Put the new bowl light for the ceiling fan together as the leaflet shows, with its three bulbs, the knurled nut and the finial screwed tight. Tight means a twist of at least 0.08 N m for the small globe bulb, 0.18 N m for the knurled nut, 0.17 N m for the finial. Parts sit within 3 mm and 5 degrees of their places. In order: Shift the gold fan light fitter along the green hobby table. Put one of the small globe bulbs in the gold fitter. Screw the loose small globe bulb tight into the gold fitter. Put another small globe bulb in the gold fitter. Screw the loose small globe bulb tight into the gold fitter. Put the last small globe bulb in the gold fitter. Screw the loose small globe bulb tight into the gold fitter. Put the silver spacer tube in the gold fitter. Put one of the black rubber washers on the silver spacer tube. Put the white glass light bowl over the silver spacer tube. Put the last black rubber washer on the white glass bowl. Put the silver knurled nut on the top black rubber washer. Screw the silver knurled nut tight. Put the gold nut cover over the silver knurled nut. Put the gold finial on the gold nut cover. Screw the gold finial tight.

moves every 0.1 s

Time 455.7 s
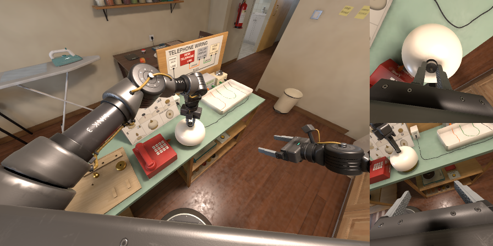C549 R596623326458564564584500555110e662556235 L510644373499600500596501470025e472551329 E505549

L500501499499564500500e500502499
L500501499499564500500e500501500
L500501499499563500500e500501500
L500501499499564499500e499500501
Re500500500 L500501499498563500500e500501500
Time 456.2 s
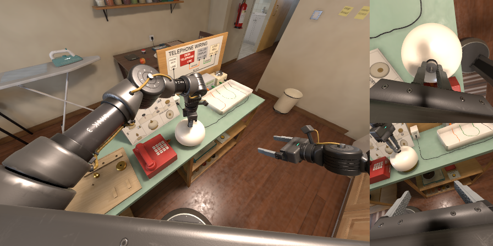C549 R596624326458564564584500555110e662556235 L510645373499600501515501401025e472552329 E505549

L500501499498563500500e502500499
L500501499499564500500
L500501499499560500514
L500500499499538500511
L500499500499516500500
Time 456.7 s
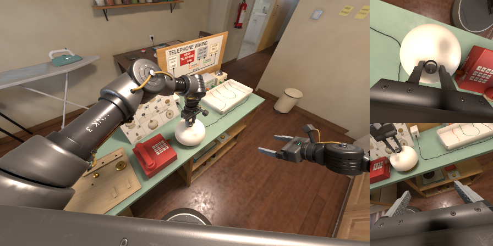C549 R596623326458564564584500555110e662556235 L510644373499600500425499434039e472548329 E505549

hold
hold
hold
hold
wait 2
L500500500501476500500
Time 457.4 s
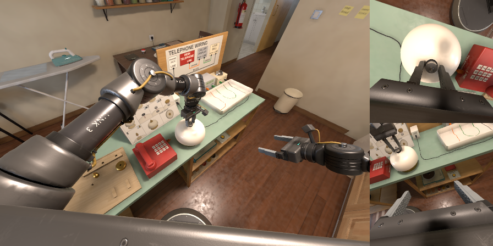C549 R596623326458564564584500555110e662556235 L510644373499600500426499433036e472548329 E505549

L500500500501451500500
L499500499500437500500
L499501499500437500500
L499500500500437500500
L500500500500436501500
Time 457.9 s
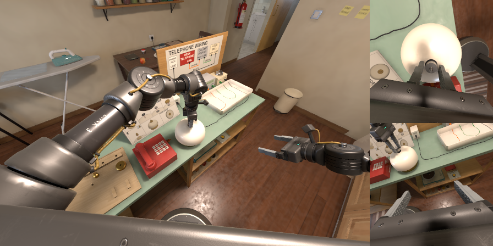C549 R596623326458564564584500555110e662556235 L510644373500600500524500403036e472554329 E505549

L500500500501436501500
L500501499501437501500e502505499
L499500499501436500500e497500502
L499499500501436500500e498497501
L500500500500437500500
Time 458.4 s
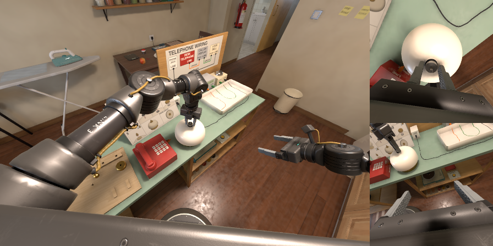C549 R596623326458564564584500555110e662556235 L510644373499600500598501478036e472557329 E505549

L500500500500437500500e501501499
L501500499501436500500e498498501
L499499500501437501500e499497500
L499500500501437500500e500500501
L499500500500436500500e500500499
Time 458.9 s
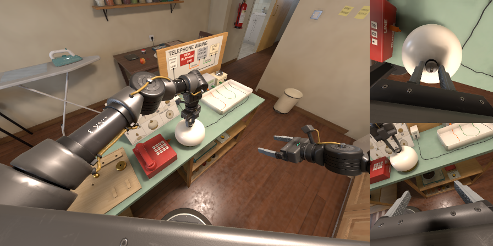C549 R596624326458564564584500555110e662556235 L510645373499600500563500578036e472558329 E505549

L500500500500436500500e501500499
L500500500500436500500e501500501
L500499500501437500500e498499501
L499500499501437500500e499500501
Re500501500 L500500499500437500500e501500500
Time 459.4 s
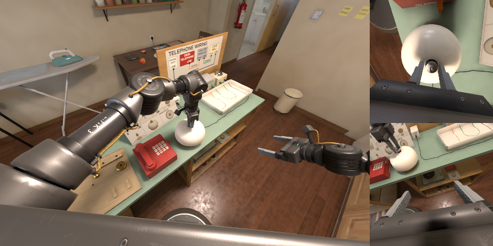C549 R596624326458564564584500555110e662557235 L510646373499600500458500591036e472558329 E505549

L500500500500436500500e501500499
L500501500500437500500e500503500
L500498500501437500496e499501501
L499500499500438500500
L500500500500441500500
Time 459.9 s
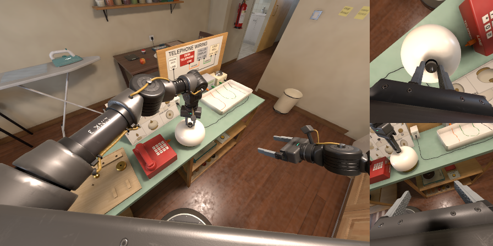C549 R596624326458564564584500555110e662556235 L510645373499600500401499514032e472559329 E505549

L500501500500461500496
L500500500500484500500
L499500500500497500496
hold
L500500500500501500496
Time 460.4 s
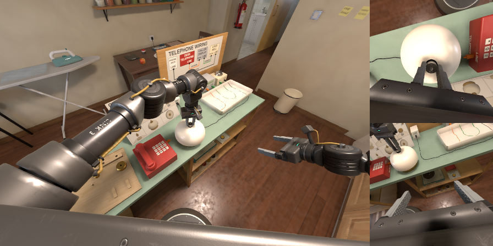C549 R596624326458564564584500555110e662556236 L510645373499600499402499479026e473561328 E505549

hold
L500500500500500500496
hold
hold
L500500500500525500500
L500500500500549500500
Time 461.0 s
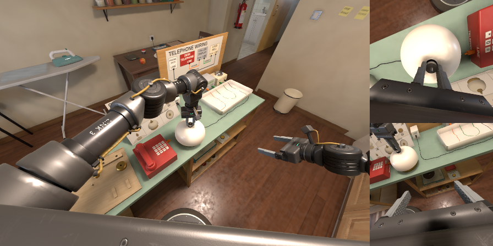C549 R596624326458564564584500555110e662556235 L510645373499600500400499501026e474561328 E505549

L500500500500562500505e494487503
L500500500500562500500
L500500500499563500500
L501500500499563500500
L500500500499563500500
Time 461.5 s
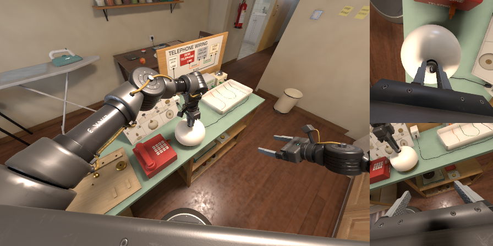C549 R596623326458564564584500555110e662556235 L510644373499600500445500583025e472554329 E505549

L500500500500564500500e499492501
L501500499499564500500e501497499
L501500499499562500500e501501500
L500500499499563500500e501501501
L500500499499563499500e498500501
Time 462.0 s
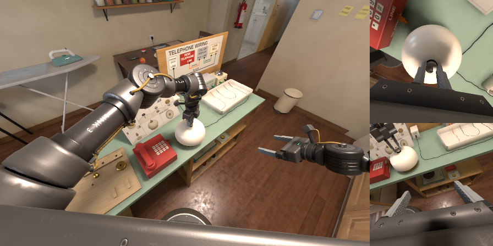C549 R596623326458564564584500555110e662556235 L510644373499600500550501586025e472552329 E505549

L500500499499563500500e500500499
L500500499499563500500e501500501
L500500499499564500500e501501501
L500500499499564500500e500501499
L500500499499563500500e501500501
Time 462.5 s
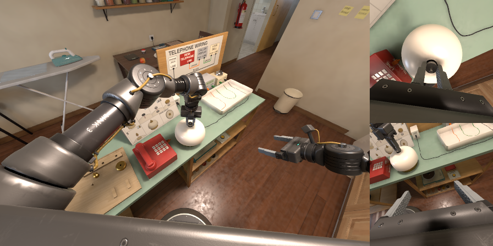C549 R596623326458564564584500555110e662556235 L510644373499600500599501483025e472552329 E505549

L500500499499562500500e501501501
L500500499499564500500e501500500
L500500499499563500500e501500500
L500500499499563500500e501500500
L499500499499563500500e499501499
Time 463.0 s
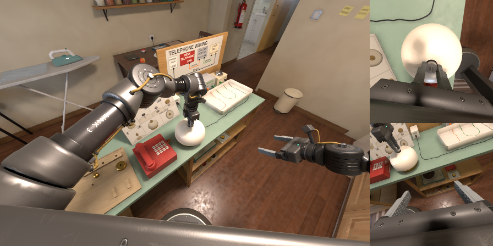C549 R596623326458564564584500555110e662556235 L510644373499600500529501404025e472552329 E505549

L499500499499563500500e499502500
L499500499499563500500
L499500499499563500500
L499500499499560500515
L499500500499539501511
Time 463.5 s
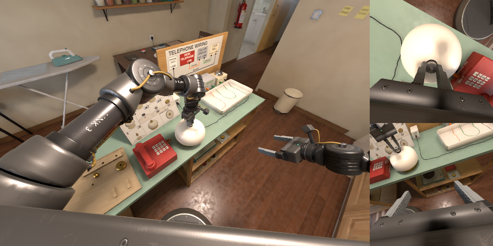C549 R596623326458564564584500555110e662556235 L510645373500600500431500428026e472548329 E505549

hold
L500499500
L500499500500500500500
hold
hold
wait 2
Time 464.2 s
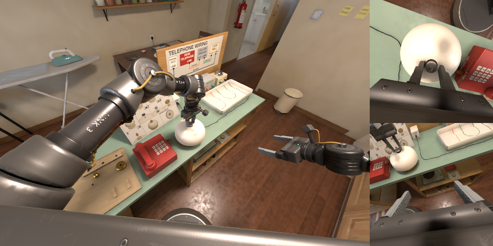C549 R596623326458564564584500555110e662556235 L510644373499600500427499432036e473547329 E505549

L500500500500475500500e499510501
L500500500500450500500
L499500499500437500500
L499500500501437500500
L500500500501436500500
